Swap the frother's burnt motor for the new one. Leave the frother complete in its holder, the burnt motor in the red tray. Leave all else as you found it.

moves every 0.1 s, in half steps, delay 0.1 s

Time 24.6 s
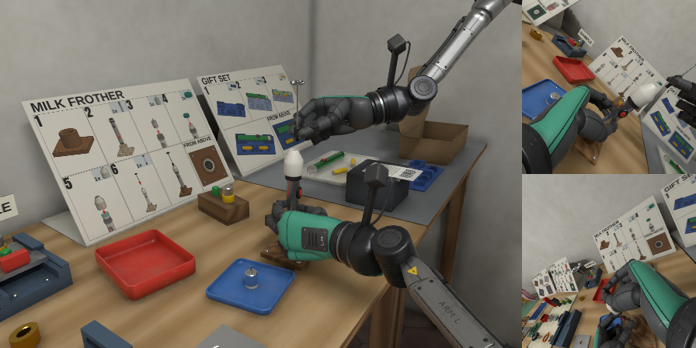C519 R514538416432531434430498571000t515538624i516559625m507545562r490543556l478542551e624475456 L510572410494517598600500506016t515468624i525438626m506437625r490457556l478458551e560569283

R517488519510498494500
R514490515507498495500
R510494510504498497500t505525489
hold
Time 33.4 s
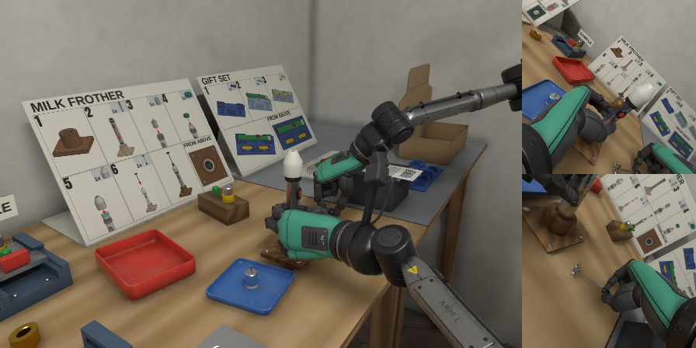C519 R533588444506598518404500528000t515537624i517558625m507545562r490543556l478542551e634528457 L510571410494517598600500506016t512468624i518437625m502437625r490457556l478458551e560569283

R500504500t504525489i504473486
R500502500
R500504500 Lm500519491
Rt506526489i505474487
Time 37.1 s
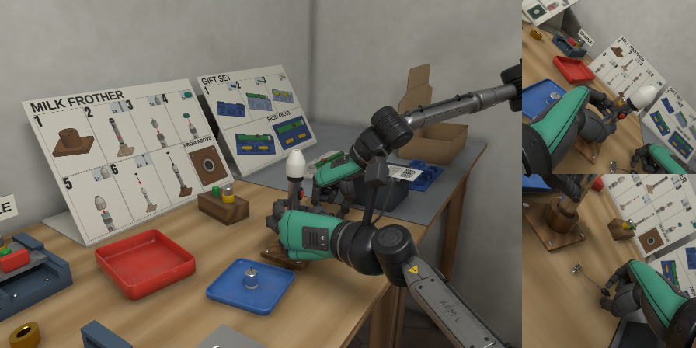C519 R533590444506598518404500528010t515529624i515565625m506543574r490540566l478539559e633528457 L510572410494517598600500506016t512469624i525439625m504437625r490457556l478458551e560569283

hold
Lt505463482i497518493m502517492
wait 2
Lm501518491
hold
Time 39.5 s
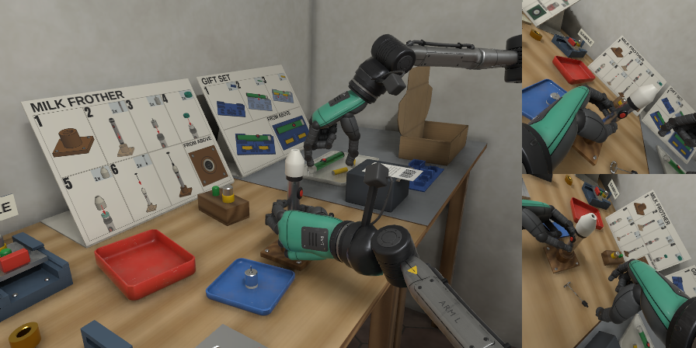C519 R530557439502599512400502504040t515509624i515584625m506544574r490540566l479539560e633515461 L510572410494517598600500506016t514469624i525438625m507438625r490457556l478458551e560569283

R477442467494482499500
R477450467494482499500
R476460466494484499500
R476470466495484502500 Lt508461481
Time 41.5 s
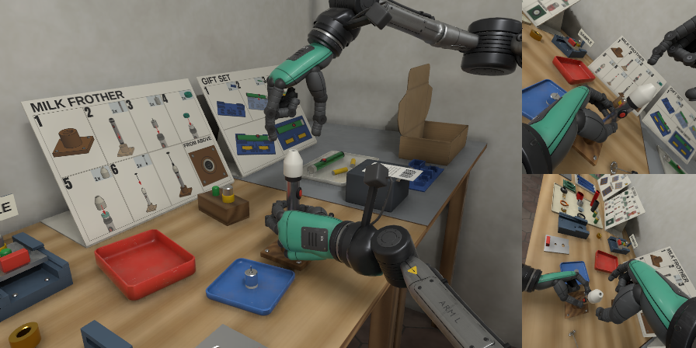C519 R511537411500600500405500468040t515509624i515584625m506543574r490540566l479539560e608509453 L510572410494517598600500506016t514469624i523438625m505438625r490457556l478458551e560569283

Rt500482500i506518499m499537547
Rt501484498i506512499m500560538
Ri505509498m501547519
Rt500496499i503504499m501529502
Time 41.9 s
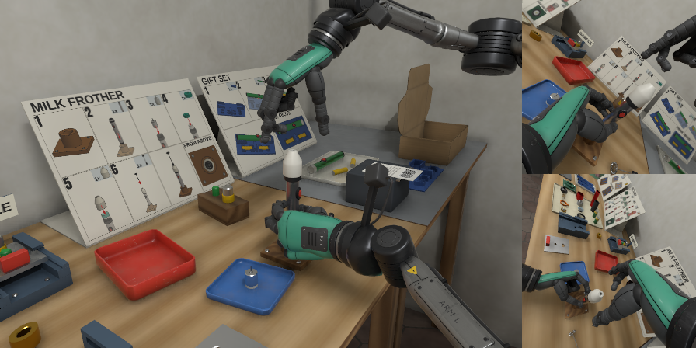C519 R511537411500600500405500468082t515492624i521602625m505575623r490540566l479539560e608509453 L510572410494517598600501506016t514469624i523438625m503438625r490457556l478458551e561569283

Rm501511499
hold
Rt500503501i500496501m500496500
R500506500t500508501i500490501m500488500
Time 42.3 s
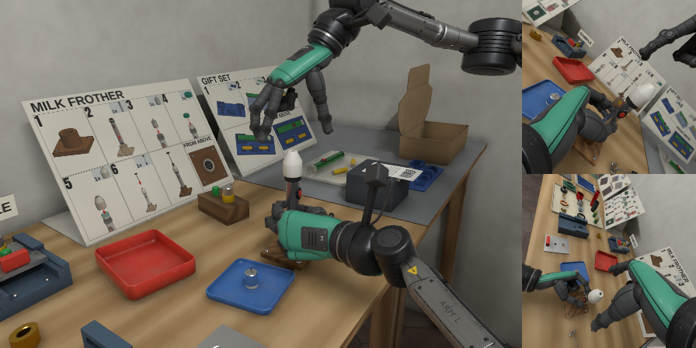C519 R511537411500600500405500469096t515488623i524606624m506605625r490540566l479539560e608509453 L510572410494517598600501506016t514469624i523438625m503438625r490457556l478458551e561569283

R500512500t500511501i500488501
R500518500t500512501i500488500m500488500
R500518500t500512500i500489500m500488500
R498522499t500512500i500489500m500488500
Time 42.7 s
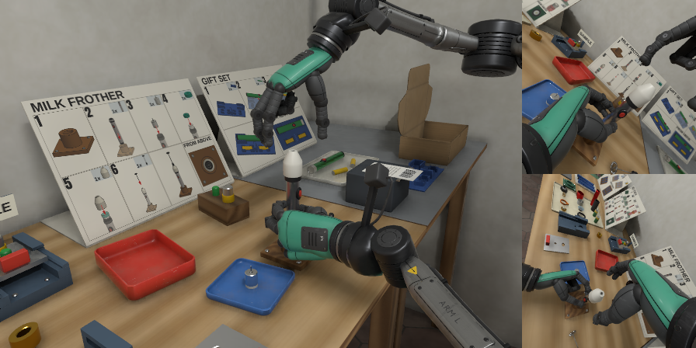C519 R510539411500600500405500469079t515499624i524593626m506593625r490540566l479539560e608510453 L510572410494517598600501506016t514469624i523438625m503438625r490457556l478458551e561569283

R498522499t500511500i500489500m500488500
R498524499t500511500i500490500m500495500
R500522500t500509500i500495500m500495500
R502524501t500503500i500496500m500497500
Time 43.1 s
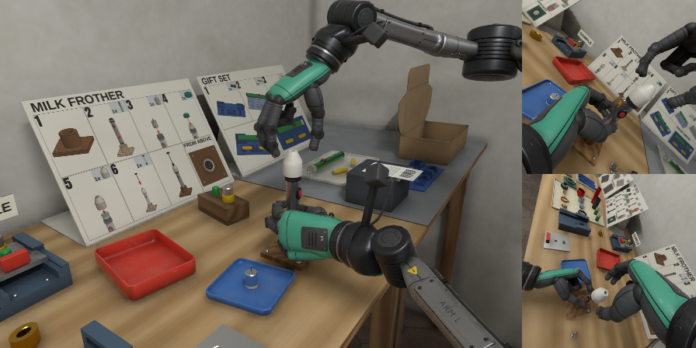C519 R510544411500600500405500468051t515512625i524579626m506579625r490540566l479539560e608513452 L510572410494517598600501506016t514469624i523438625m503438625r490457556l478458551e561569283

R502522501t500503500
R500520500t500503499i500496499m500498499r500500499
R500518500t501510499i499494499m500495499r500500497l500501498
R500518500t500501500i500501500m501500500r499500500l501500500
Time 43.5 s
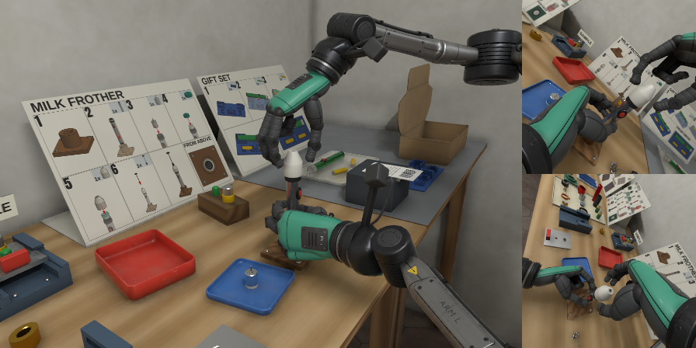C519 R510548411500600500405500469042t515518624i524575625m506576625r490540566l479539560e609515452 L510572410494517598600501506016t514469624i523438625m503438625r490457556l478458551e561569283

R500516500t500498500m500501500r500500501 Lt508462481i497522491m502517493
R501510498m500502501l500500501
Ri500501500
Lm499518491
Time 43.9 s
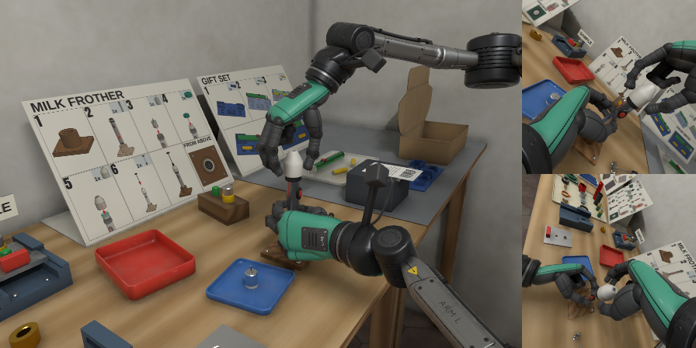C519 R510552411500600500405500468041t515519624i524575625m506575625r490540566l479539560e609516452 L510572410494517598600500506016t514469624i524438625m506438625r490457556l478458551e561569283

R500498500
hold
hold
Rt500503500i500497500m500496499
R500498500t500505500i500495500m500494499
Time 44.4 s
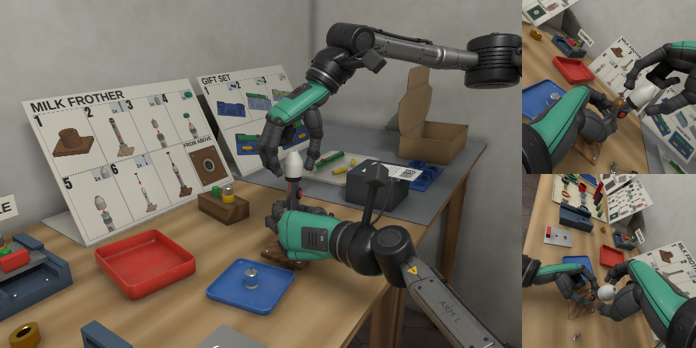C519 R510552411500600500405500469042t515519624i524575625m506575626r490540566l478539560e609516452 L510572410494517598600500506016t514469624i524438625m505438625r490457556l478458551e560569283

R500496500m500495500
Rt500504500i500495500m500496500
Rt500503500i500495500m500496500
Rt500503500i500495500m500495500
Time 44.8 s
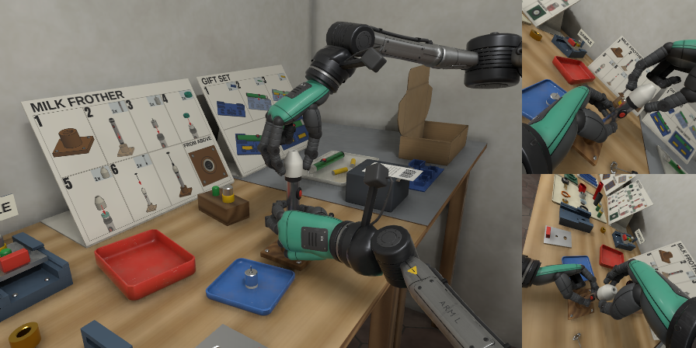C519 R510551411500600500405500469031t515523624i524569625m506569625r490540566l478539560e609516452 L510572410494517598600500506016t514469624i524438625m505438625r490457556l478458551e561569283

Rt500498500i500495500m500495500
Rt500498500i500495500m500501500
Rt500501500i500499500m500499500
Rt501516497i499494498m500493497r500500498l501500499
Rt502526493i498489496m499488495r500500497l501500497
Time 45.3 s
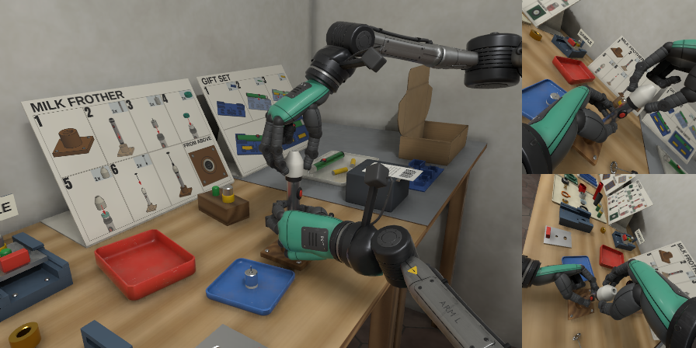C519 R510551411500600500405500468029t515522624i524564626m506566625r490540566l478539560e609516452 L510572410494517598600500506016t514469624i524438625m505438625r490457556l478458551e561569283

Rt502522494i499490497m499490496 Lt509462481i496523490m501517492
Rt502524493i498489496m499489496r500500497
Rr500500497l500500498
Rl500500498
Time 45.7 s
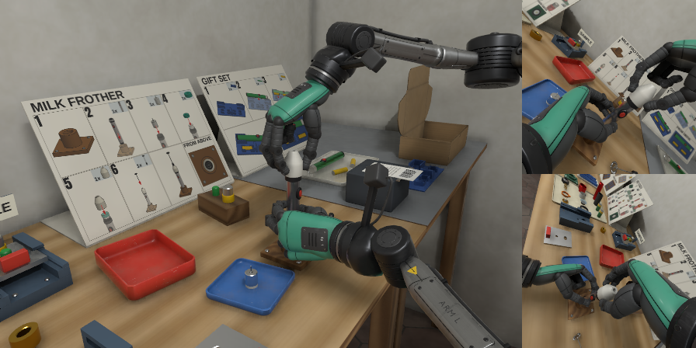C519 R510551411500600500405500468024t515525624i524564625m506565625r490540563l479539557e609516452 L510572410494517598600500506016t515469624i524438625m506438625r490457556l478458551e561569283

Rr500500497l500500498 Lm498518491
Rr500500497l501501498
hold
Rt503523493r500501497l500501498
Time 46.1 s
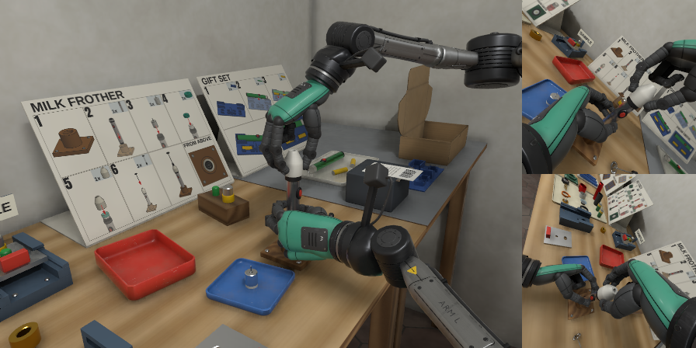C519 R510551411500600500405500468024t514525624i523564625m505565625r490540560l479540554e609516452 L510572410494517598600500506016t515469624i524438625m505438625r490457556l478458551e560569283

Lm501517492
hold
Rr499501499l500501499
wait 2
Rr500502499l500500499
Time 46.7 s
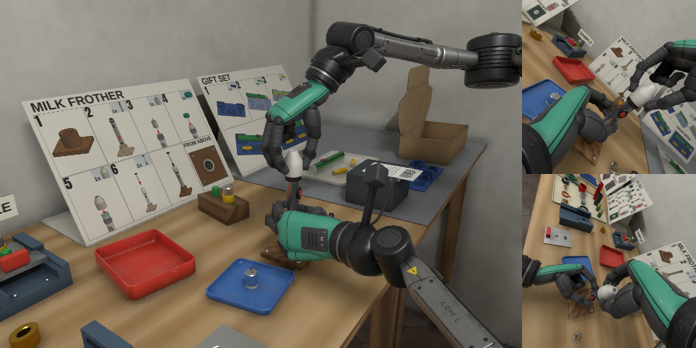C519 R510551411500600500405500468024t514525624i523564625m505565625r490542556l478542551e609516452 L510572410494517598600500506016t515469624i524438625m507438625r490457556l478458551e560569283

hold
R500498500
R500496500
R500494500
R500494500
R499492497
R501492498t503525492i499488496m500488495
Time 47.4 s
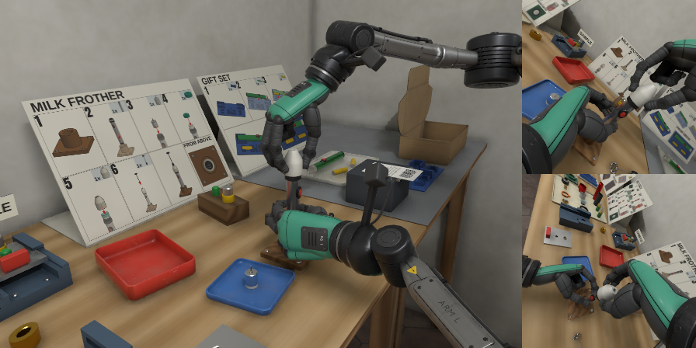C519 R510551411500600500405500468024t514525624i523564625m505565625r490543556l478541551e609516452 L510572410494517598600500506016t515469624i524438625m507438625r490457556l478458551e560569283

R500490500t504528490i499487496m500486494
R500490500t504532488i498485495m500485493
R500490500t504533487i498484494m500484492
R500490500
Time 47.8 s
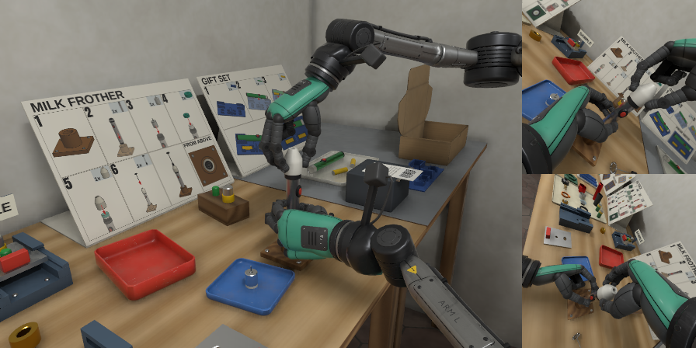C519 R510550411500600500405500468023t515526624i524564625m506565625r490543556l478541551e609516452 L510571410494517598600501506016t516469624i524438625m507438625r490457556l478458551e560569283

R500488500
hold
R501488498
R501488498
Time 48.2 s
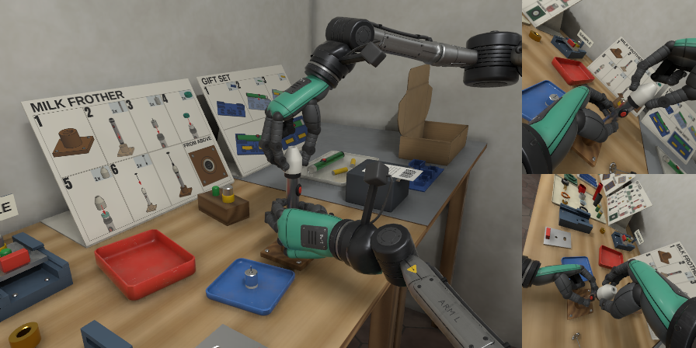C519 R510549411501600500405500468023t515526624i525564625m506565625r490543556l478541551e609515452 L510571410494517598600501506016t517469624i524438625m507438625r490457556l478458551e560569283

R500488500
R500488500
hold
hold
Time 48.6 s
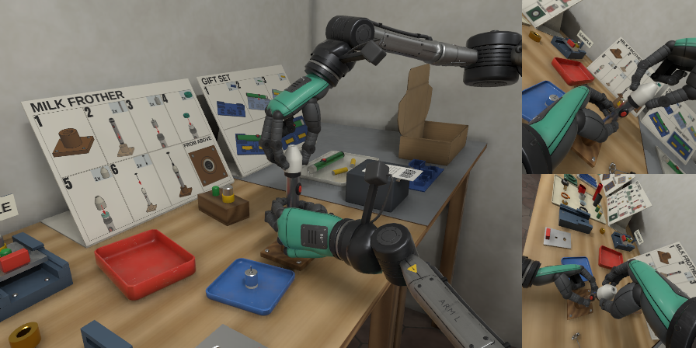C519 R510549411501600500405500468023t515526624i525564625m506565625r490543556l478541551e609515452 L510570410494517598600501506016t517469624i524438625m507438625r490457556l478458551e560569283

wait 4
Rt505535485i496482493m499482491
R501488498t506538483i496481493m499481491
hold
R501486498m499480490
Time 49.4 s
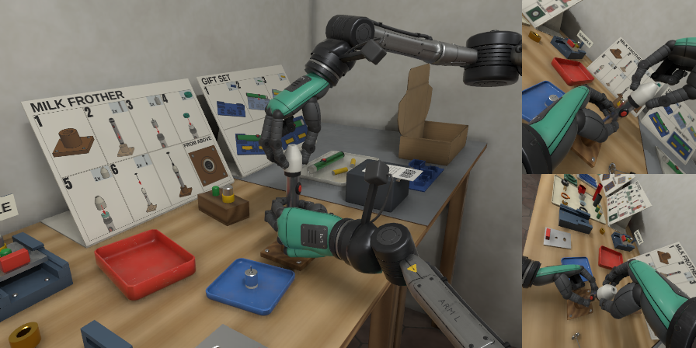C519 R510549411500600500405500468023t515526624i524564625m506565625r490543556l478541551e609515452 L510570410494517598600501506016t517469624i524438625m507438625r490457556l478458551e560569283

R500486500
R500486500
R502486501 Lt504462481m498518492
R503486499
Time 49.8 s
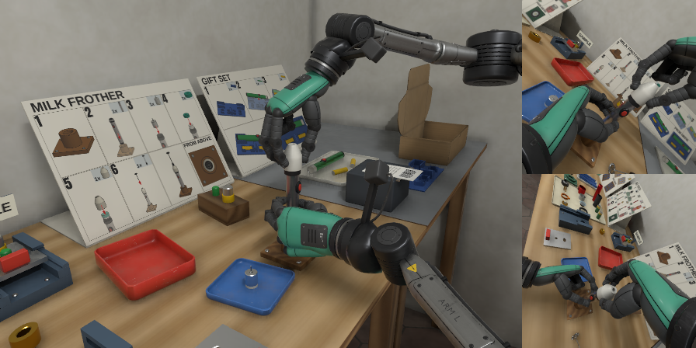C519 R510548411500600500405500468023t515526624i524564625m507565625r490543556l478541551e609515452 L510570410494516598600501506016t518469624i524438625m507438625r490457556l478458551e560569283

R503486499
R501484498
R498484499
R498484499
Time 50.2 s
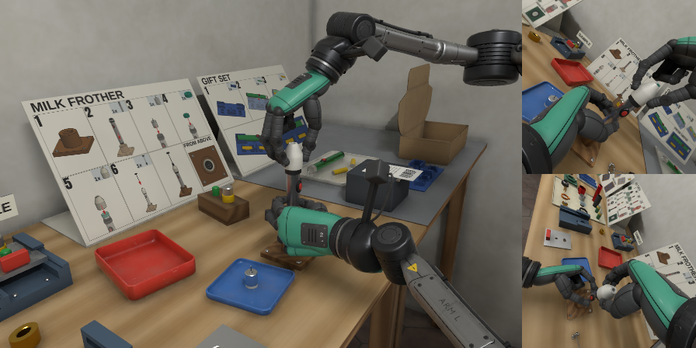C519 R510547411500600500405500468023t515526624i524564625m507565625r490543556l478541551e609515452 L510570410494516599600501506016t519469624i524438625m507438625r490457556l478458551e560569283

R500484500 Lt502462481i496522490
Rt505539482m499481490
R503482499
Lt500462481
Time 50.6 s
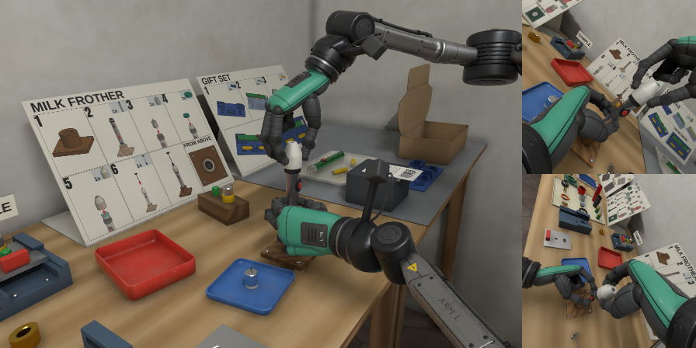C519 R510547411500600500405500468023t515527624i524564625m507565625r490543556l478541551e608514452 L510569410494516599600501506016t519469624i521438625m507438625r490457556l478458551e560569283

R501482498 Lt501462481i499521492m498519491
hold
R500484500
hold
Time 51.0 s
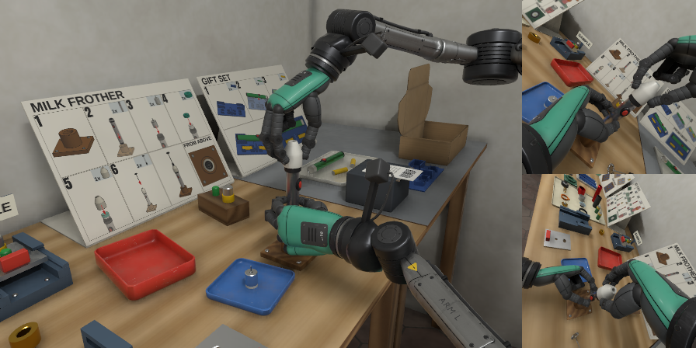C519 R510547411500600500405500468023t514527624i524564625m507565625r490543556l478541551e608514452 L510569410494516599600501506016t520469624i522438626m505438625r490457556l478458551e560569283

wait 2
Ri497480492m498480490 Lt501461480i498522491m500519490
R500484500t506540481
Lt501460479i498523490m501520490
R501484498m499479490
R501484498 L503518502
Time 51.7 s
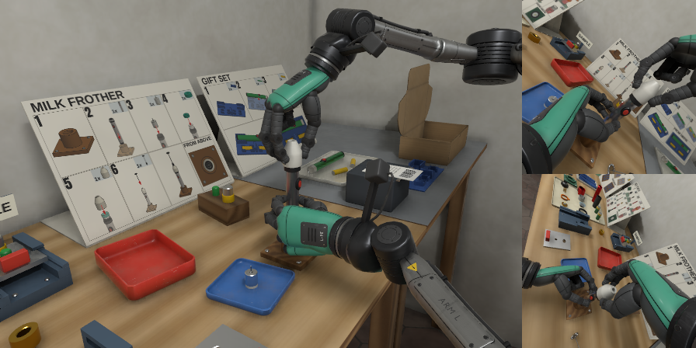C519 R510546411500600500405500468023t514527624i525564625m506566625r490543556l478541551e608514452 L510569410494516599600501506015t522469624i525438626m504438624r490457556l478458551e560569283

R501484498 L503516502
R500484500
R500484500
R500484500
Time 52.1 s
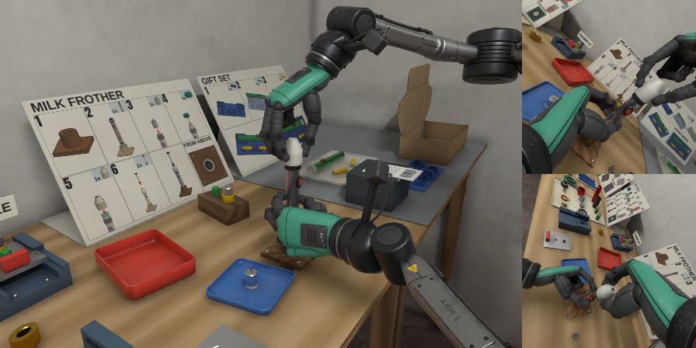C519 R510545411500600500405500469023t515527624i526564625m509566626r490543556l478541551e608514452 L510570409494516599600501506015t525469624i531439625m509439624r490457556l478458551e560569283

R501484498
R503482499 Lt497459479i489520492m496518491
L503518504
R501482498 L503520504
R501480498 Li495522491
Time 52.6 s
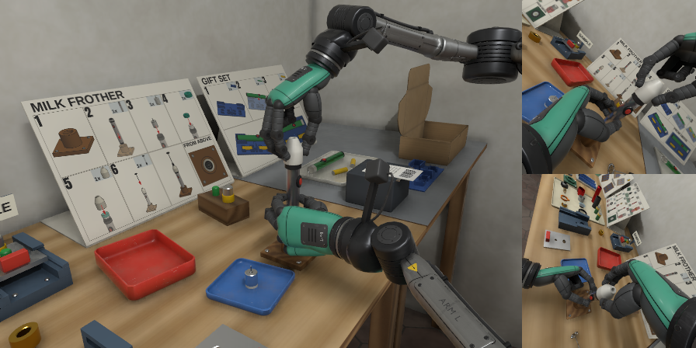C519 R510545411500600500405500469023t514527624i526564625m509566626r490543556l478541551e608514452 L510569409494516599600501506015t524469624i525438626m507439624r490457556l478458551e560569283

hold
hold
L503518504
hold
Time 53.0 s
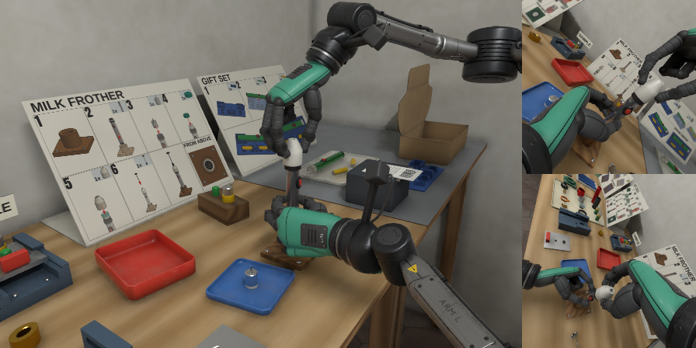C519 R510544411500600500405500469022t513527624i526563625m509566626r490543556l478541551e608513452 L510570410494516599600501506015t524469624i526438626m507439624r490457556l478458551e560569283

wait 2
R500492500e499490502
R500496500
R500500500 L503516504
R500502500 L503514502
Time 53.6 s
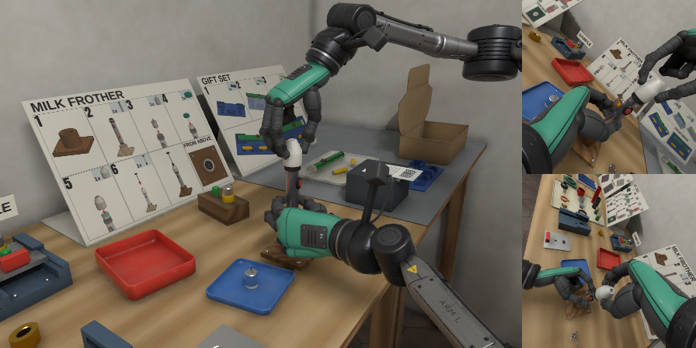C519 R510544411500600500405500469022t513527624i526563625m509566626r490543556l478541551e608513452 L510570410494516599600501506015t524469624i526438626m507439624r490457556l478458551e560569283

R500504500
R502506501 L503510502
R502508501
R502508501
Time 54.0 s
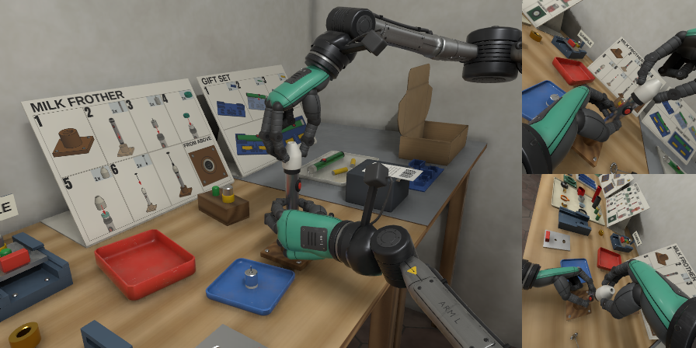C519 R510546411500600500405500468022t513527624i526563625m509566626r490543556l478541551e608513452 L510571409494517598600501506015t524469624i526438626m506439624r490457556l478458551e561569283

R503510499 L503502502
R503510499
R502512501 L503498502
R502512501 L503496502
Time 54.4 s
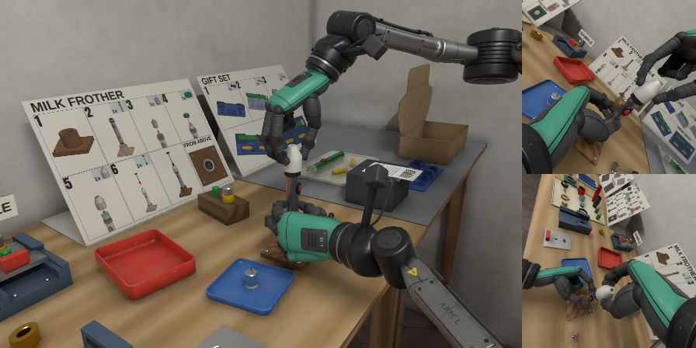C519 R510547411500600500405500468022t513527624i526563625m509566626r490543556l478541551e609514452 L510572409494518598600500506015t523469624i526438626m506438624r490457556l478458551e561569283

R502512501
hold
L503492502
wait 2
L503494502
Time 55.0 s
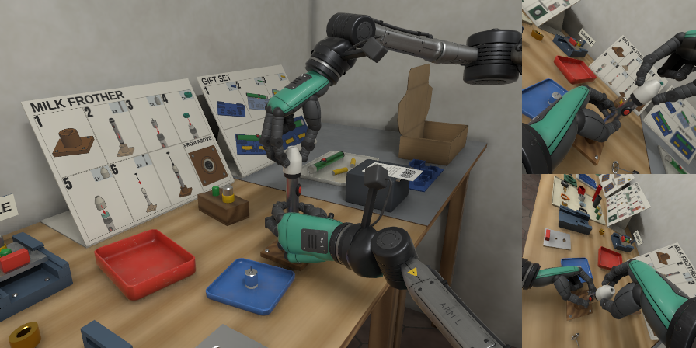C519 R510548411500600500405500468022t513527624i526563625m509566626r490543556l478541551e609514452 L510573409494518598600500506015t522469624i526438626m506438625r490457556l478458551e561569283

R502510501 L503496504
L503498504t501460479i495522490m499520490
R502510501 L501500503
R503510499 L502500501
L502502501
